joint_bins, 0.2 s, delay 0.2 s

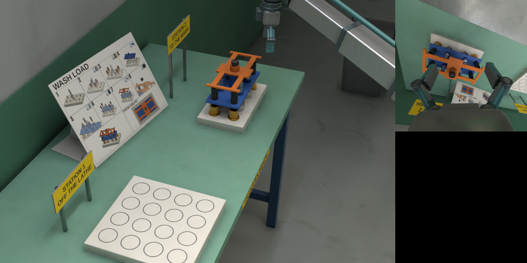R joints 33 105 184 184 0 -104 131, 722 -438 250, 1 -1 -100, -28 96 -1, 96. Torso joints 653. Base. Camera 464 1264 1138, 23 -77 -59, -96 -28 0

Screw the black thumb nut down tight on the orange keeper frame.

128 128 128 128 128 128 128 254 128 128 128 128
